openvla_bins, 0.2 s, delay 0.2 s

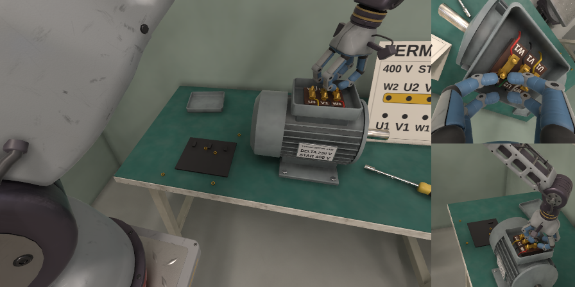R 292 -147 578, -12 70 71, -91 21 -36, 14, tips 18 -15 130, 18 15 131, -18 14 131, -18 -14 131. Base. Camera 535, -7 -73 -68

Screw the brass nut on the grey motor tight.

128 128 128 128 128 128 12 128 132 128 128 124 128 128 124 128 128 132 128 128 128 128
